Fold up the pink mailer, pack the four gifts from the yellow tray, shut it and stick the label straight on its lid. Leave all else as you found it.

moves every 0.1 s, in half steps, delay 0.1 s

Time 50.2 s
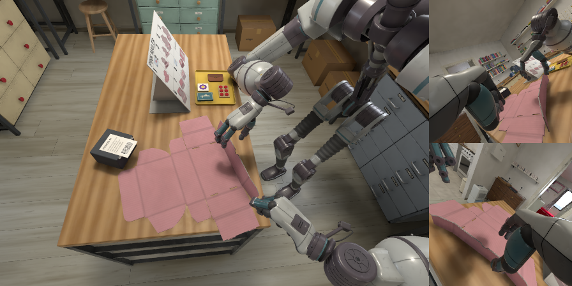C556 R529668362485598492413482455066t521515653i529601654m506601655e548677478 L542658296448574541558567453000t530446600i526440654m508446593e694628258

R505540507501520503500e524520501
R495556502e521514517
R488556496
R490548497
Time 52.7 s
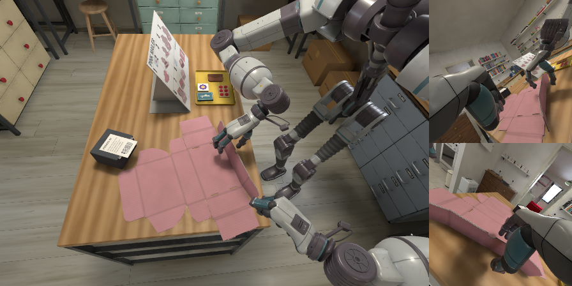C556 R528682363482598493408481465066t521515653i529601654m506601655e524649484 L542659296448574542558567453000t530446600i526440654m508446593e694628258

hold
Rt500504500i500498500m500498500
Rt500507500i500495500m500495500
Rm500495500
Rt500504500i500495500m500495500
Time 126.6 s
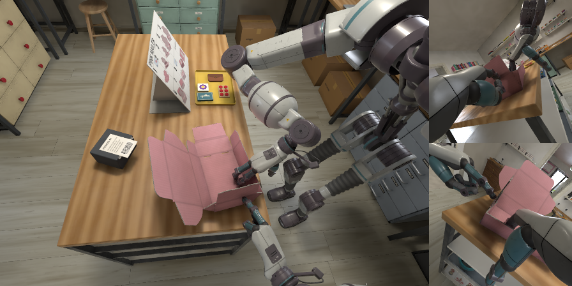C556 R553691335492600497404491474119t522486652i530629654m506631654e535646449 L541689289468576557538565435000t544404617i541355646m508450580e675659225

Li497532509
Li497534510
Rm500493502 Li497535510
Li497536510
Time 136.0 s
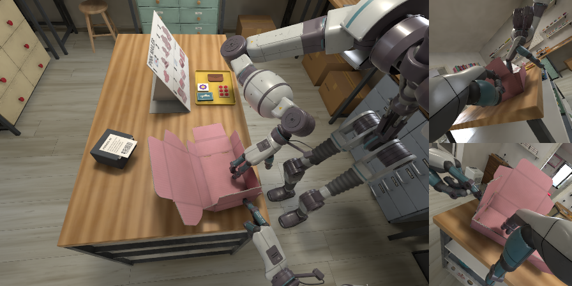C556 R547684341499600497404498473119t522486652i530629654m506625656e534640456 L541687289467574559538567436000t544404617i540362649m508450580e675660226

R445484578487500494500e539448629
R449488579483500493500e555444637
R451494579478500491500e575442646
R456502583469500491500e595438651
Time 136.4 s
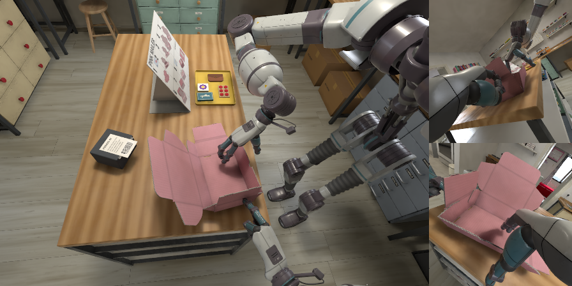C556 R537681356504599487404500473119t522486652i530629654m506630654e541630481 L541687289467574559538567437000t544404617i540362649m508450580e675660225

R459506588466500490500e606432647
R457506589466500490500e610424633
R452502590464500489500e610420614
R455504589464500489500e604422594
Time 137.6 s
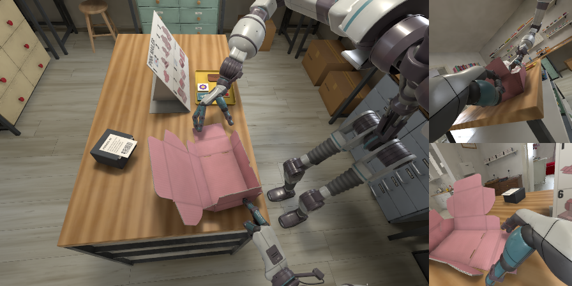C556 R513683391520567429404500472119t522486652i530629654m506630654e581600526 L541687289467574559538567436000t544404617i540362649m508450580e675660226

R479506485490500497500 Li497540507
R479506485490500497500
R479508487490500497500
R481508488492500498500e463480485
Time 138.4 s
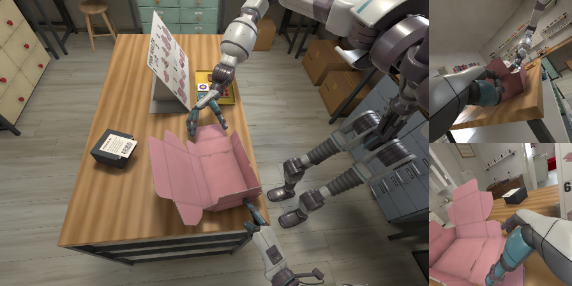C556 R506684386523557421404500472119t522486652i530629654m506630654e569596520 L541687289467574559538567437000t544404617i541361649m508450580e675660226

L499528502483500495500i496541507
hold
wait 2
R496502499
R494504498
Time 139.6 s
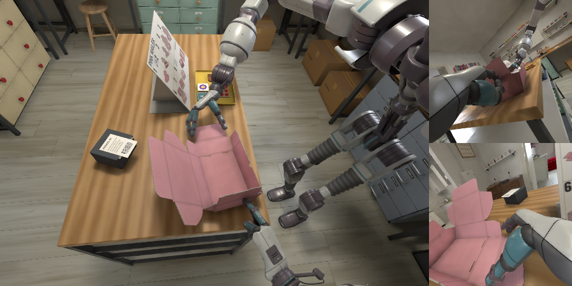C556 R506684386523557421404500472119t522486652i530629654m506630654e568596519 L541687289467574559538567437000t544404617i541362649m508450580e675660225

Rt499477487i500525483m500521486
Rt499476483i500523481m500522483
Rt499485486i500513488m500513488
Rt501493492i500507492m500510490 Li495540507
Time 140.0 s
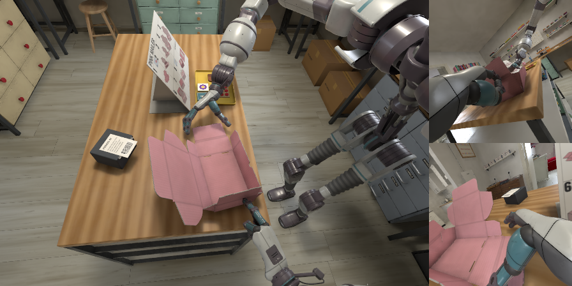C556 R506684386523557421404500472119t521463639i530653638m506650641e568596519 L541687289467574559538567437000t544404617i541362649m508450580e675660225

Rt501498496m500506495
hold
hold
R499504496498502499500e504508501
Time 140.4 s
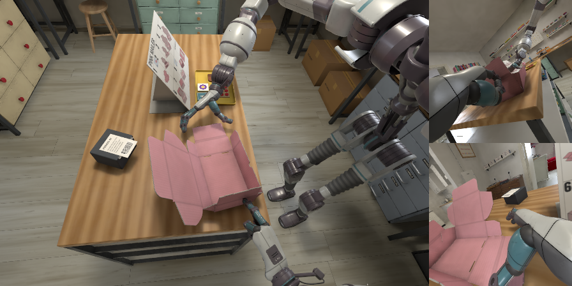C556 R506684386523557421404500472119t522456630i530659630m506660632e568596519 L541687289467574559538567436000t544404617i540362649m508450580e675660225

R506506493498504501500e512524508
R512508495498506501500e522530511
R523510494496510501500
R531506488495514503500 L498530501
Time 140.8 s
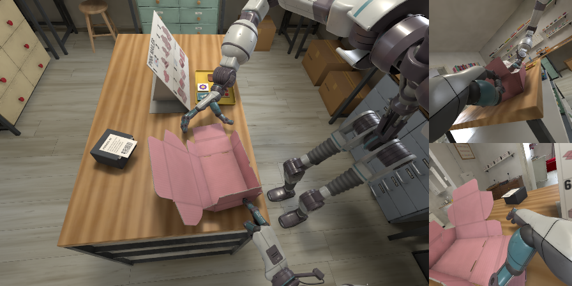C556 R508685386521557420403499474119t521456630i530660630m506660632e571599520 L541687289467574559538567436000t544404617i540361649m508450580e675660225

R534510485495516503500
R532514478495520503500 Li497540507
R527516473494522500500
R514514469494524500500
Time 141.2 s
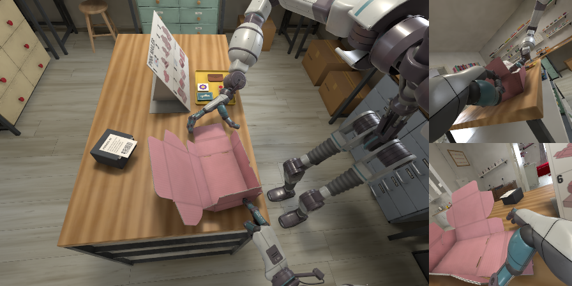C556 R514686383511554416401497485119t521456630i530660630m506660632e570598520 L541687289467574559538567436000t544404617i540362649m508450580e675660225

R499512468496520499500
R478506470496512499500
R460504473t501500500
R452504477498500499500
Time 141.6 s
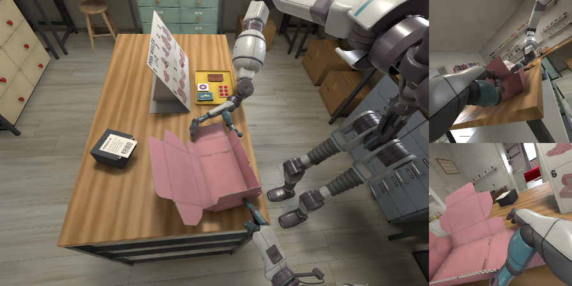C556 R514687377499551414400496499119t521456630i530660630m506660632e564601516 L541687290467574559538567436000t544404617i541362649m508450580e675660225

R457504477497496497500
R470504474496488499500
R485504473496480499500
R497504470494474498500
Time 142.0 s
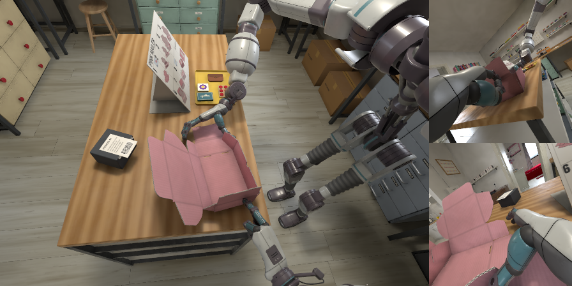C556 R507688372503549413400497495119t522456630i530660630m506660632e559603512 L541687289467574559538567437000t544404617i541362649m508450580e675660225

R500504473494476498500
R501504477496482499500
R498502485498488499500
R498502491t500499500
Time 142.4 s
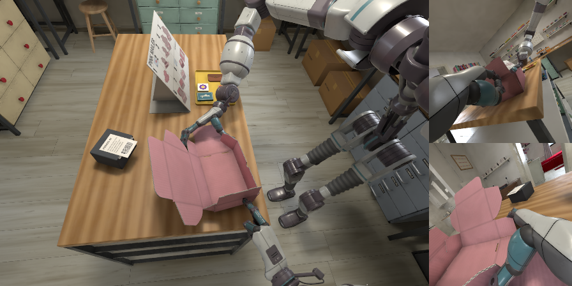C556 R507688367517546413402497479119t521456630i530660630m506660632e559608510 L541687289467574559538567437000t544404617i541362649m508450580e675660225

hold
Li495540507
R497502497i500499501
Rm500499500
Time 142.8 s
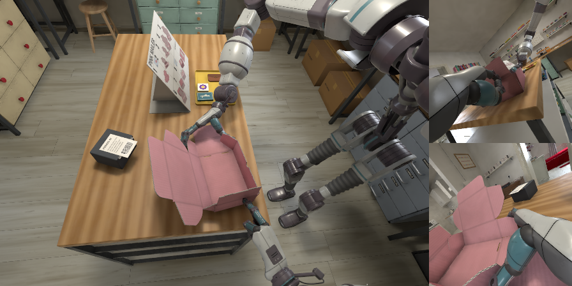C556 R508688366519545413403497477119t521455630i530660630m506660632e559609510 L541687289467574559538567437000t544404617i540362649m508450580e675660225

R498500499t500501500m500496504
R499498502502500501500m500493507
R500496506m500490509
R500496508503502503500m500489509
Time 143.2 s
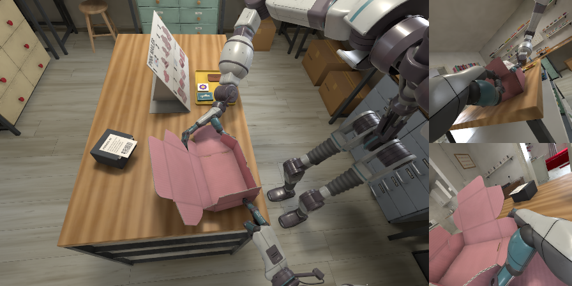C556 R508687367519546413403497477119t521455630i530660630m506655637e559608510 L541687289467574559538567436000t544404617i540362649m508450580e675660225

R501498511503502503500m500489509
R502498509503502503500m500489508
R500496508501500502500m500489507
R500494508501500502500m500489506
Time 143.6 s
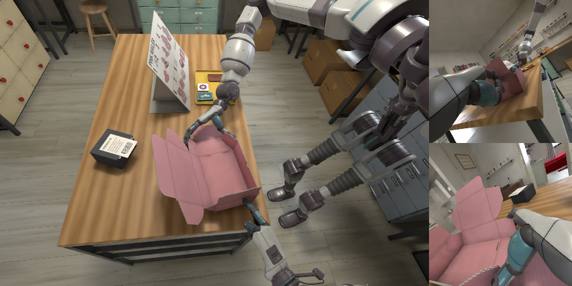C556 R509686369517548414403495478119t521455630i530660630m506641649e560606512 L541687289467574559538567436000t544404617i540362649m508450580e675660225

R502496509503500503500t500505504i500497502m500500499 Li496540507
R502496509503502503500t500513509i500491505m500498498
R503498505503502503500t501521513i500485508m500494499
R504500499505502506500t501519511i500486507m500491501
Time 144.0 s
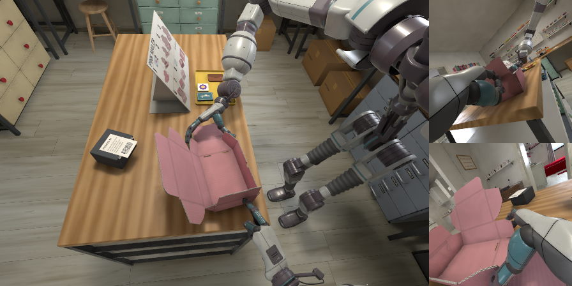C556 R509685371515549414403493479119t521464636i530653634m506635650e562605513 L541687289467574559538567436000t544404617i540362649m508450580e675660225

R506500493506500508500t501517509i500487507m500488503
R507500492506502508500t499510505i500491505m500490503
R507498492506502508500t499507502i500492504m501491503
R507500492506502508500t500512504i500486508m501487503 Li497540507
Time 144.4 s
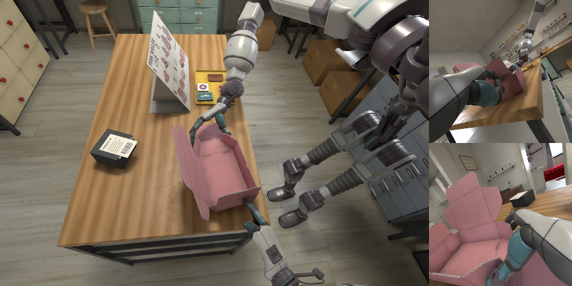C556 R511685370511553416403489480119t521483647i529637643m505623653e561603513 L541687290467574559538567436000t544404617i540362649m508450580e675660225

R507500490506500508500t501518504i500486508m501487502
R505500489506500508500t500519504i500487507m500488501
R505500485508500509500t500515503i500490506m500492500
R504500478510498509500t501518505i500485507m500489498
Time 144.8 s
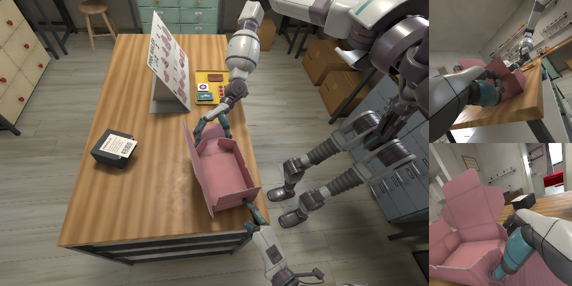C556 R512684369508557418403484480096t520499652i529623651m506608655e560601512 L541687290467574559538567437000t544404617i541362649m508450580e675660225

R506502475513496512500t502526501i501477503m500481497
R506502475515496513500t502521500i501481501m500485498 Li496540507
R506500473515496513500
R506496473513496512500t502515497i500486498m500495500
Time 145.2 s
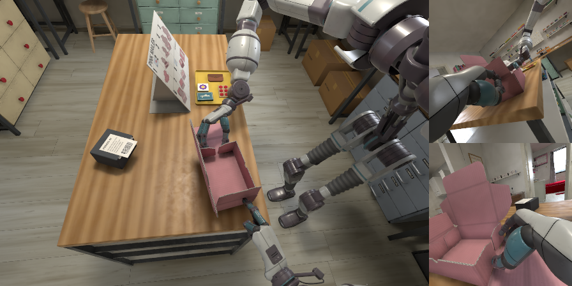C556 R514684366504564424405478476052t521523654i529602656m506590652e555598509 L541687290467574559538567437000t544404617i541362649m508450580e675660225

R504498472514496508500t502517496i500484497
R504500472517496505500t502518495i500483496
R505502470518496501500t501508498i500491498m500501500
R504502472519498499500t500497501i501500501m500503501
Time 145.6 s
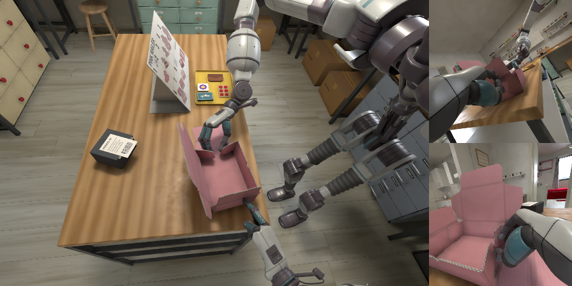C556 R515684361502572431407475472022t523542649i529583652m506586653e549594504 L541687289467574559538567437000t544404617i541362649m508450580e675660225

R502502473519498499500t499490503i501506502m500504501 Li495540507
R504500474519498499500t499488502i500507501m500504501
R502502480515498500500t500489502i500506501m500503501
Rt500491502i500505501m500503501
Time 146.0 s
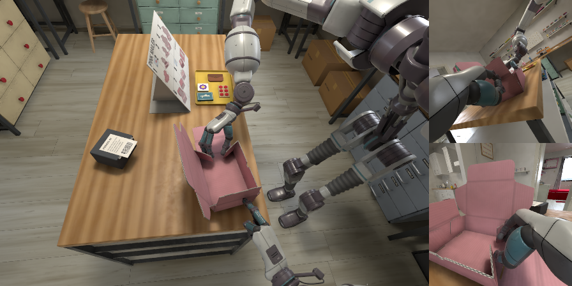C556 R516684357503580440408479468035t521533652i530587654m506591654e541587495 L541687290467574559538567436000t544404617i540362649m508450580e675660225

hold
Rt500495500i500503500
hold
Rt500497500i500502500m500501500
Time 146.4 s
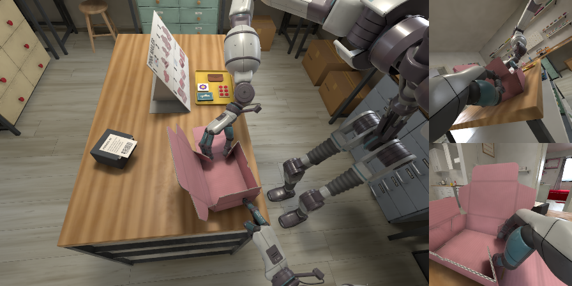C556 R516684356503581441408479467045t521526653i530591654m506593654e539585493 L541687290467574559538567436000t544404617i540362649m508450580e675660225

hold
Rt500498501
hold
R499504498t501498500i500502500
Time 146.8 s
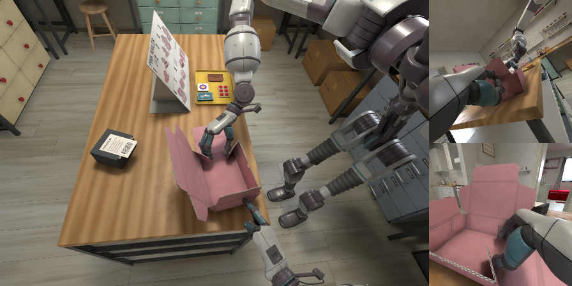C556 R516684356503581441408479467048t521525653i530592654m506594654e539585493 L541687289467574559538567436000t544404617i540362649m508450580e675660225

R498504493t500493500i500507501m500505500 Li496540507
R498506491499500498500t500483501i500516501m500515501
R498506491497500497500t500478500i500520500m500520500
R500506492t501481499i500517499
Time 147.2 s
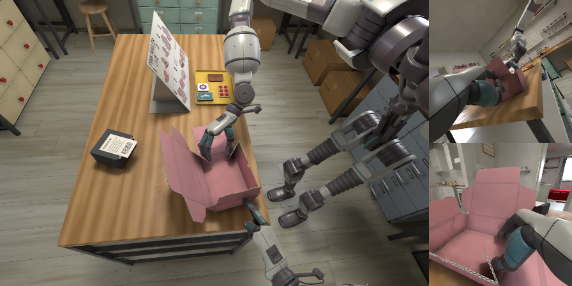C556 R517684355503581441408480467070t521514654i530604655m506605655e539585492 L541687289467574559538567436000t544404617i540362649m508450580e675660225

R500506492496500499500t501486499i500512499
R499506489496500499500t501490499i500508499
R499508489496500499500 Li497540507
R499506489496500499500
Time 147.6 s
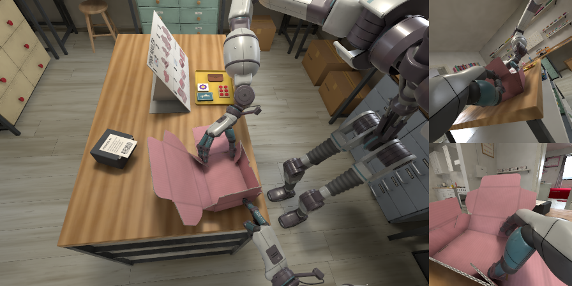C556 R517685354504579439408480468099t521497653i530619654m506615655e538587492 L541687290467574559538567436000t544404617i540362649m508450580e675660225

R500504492t500503501i500497501
Rt500509501i500493501m500498500
Rt500513501i500491501m500497500
Rt500512501i500492501m500496500
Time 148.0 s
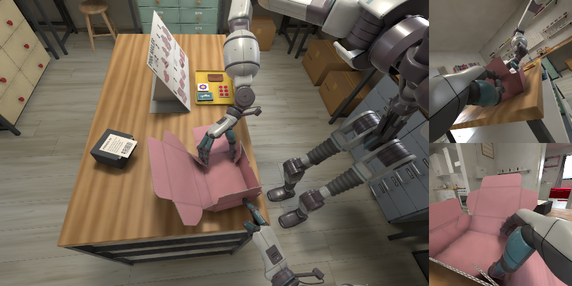C556 R517685352504578438408479468091t521503654i530614655m506614655e538589491 L541687289467574559538567437000t544404617i541362649m508450580e675660225

Rt500506500m500499500 Li496540507
Rt500501500i500499500
Rt500497500i500502500
R496504501t500496500m500502500
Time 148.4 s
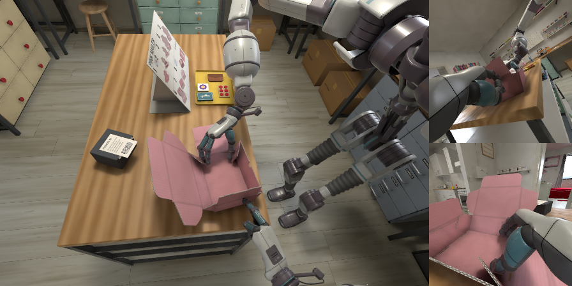C556 R517685352504578438408479468078t521511654i530609656m506612655e538589491 L541687289467574559538567437000t544404617i541362649m508450580e675660225

R492504512495500496500t500495500i500503500
R488502528490500493500t500495499i500503499m500502500 Li495540507
R481502542484500489500t500495499i500503499
R477500548483500489500
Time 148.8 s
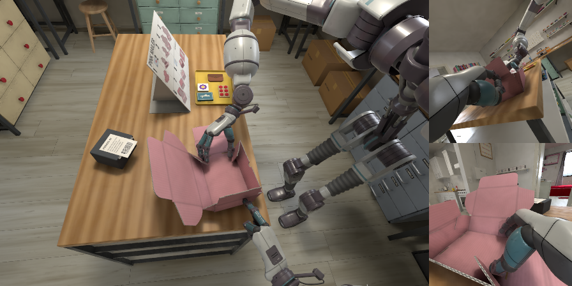C556 R516685356506575434407481469086t521506654i530612655m506614655e541590495 L541687289467574559538567437000t544404617i541362649m508450580e675660225

R479502550483500489500t500497500i500502500
R481498549483500489500t500497500m500501500
R482500545483500489500
R485500537486500492500i500501500
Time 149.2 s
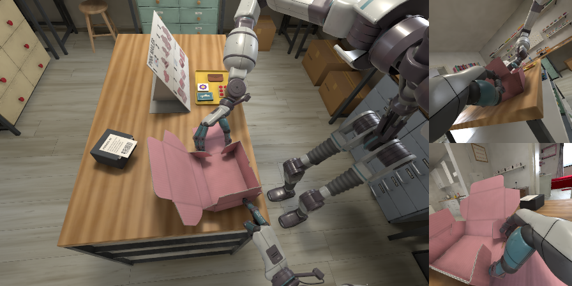C556 R513684365512566426406484471091t521502653i530614655m506615655e553596507 L541687290467574559538567436000t544404617i540362649m508450580e675660225

R489504524491502495500t501498500i500501500
hold
Rt500499500
hold
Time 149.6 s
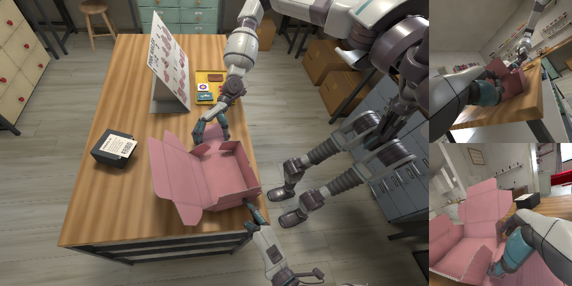C556 R512684369513562422405486472094t522501653i530615655m506615654e560600513 L541687290467574559538567436000t544404617i540362649m508450580e675660225

hold
R492504498497500495500t500496500i500504500m500504500 Li496540507
R489508497494498492500t500493500i500508500m500508500
R489510495492498491500t500491500i500507500m500510500
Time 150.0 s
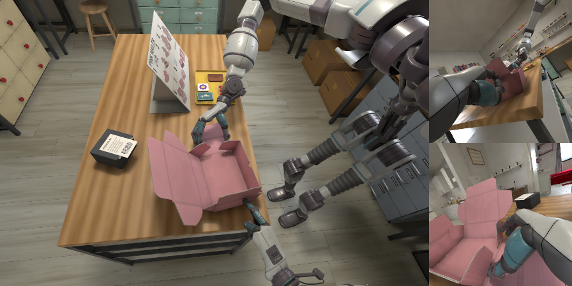C556 R511684369514561422405487472099t521498653i530618655m506617655e560601513 L541687289467574559538567436000t544404617i540362649m508450580e675660225

R489510495490500491500t500490499i500506500m500510500
R489508495490500491500t500490497i500510497m500510498e506524500
R489508495492500491500t500490495i500511495m500511496e506526500
R490506493492500491500t500488494i500515493m500511495e511530499 Li497540507
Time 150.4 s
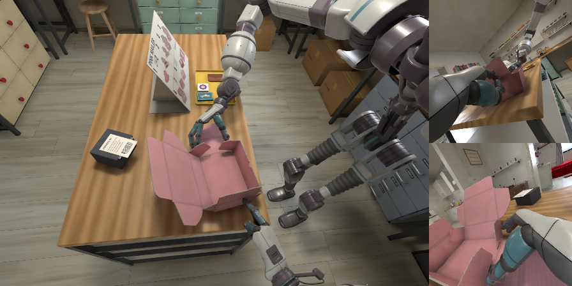C556 R510685368519555418404491472119t521486651i530628654m506631653e561606513 L541687289467574559538567436000t544404617i540362649m508450580e675660225

R490510493493500489500t500488493i500515492m500511493e516542501
R488506492490500491500t502489494i500514491m500510493e520548502
R487512494490500491500t499490494i500513489m500510492e521552500
R485510495492502491500t498490492i500507491m500511491e504522495
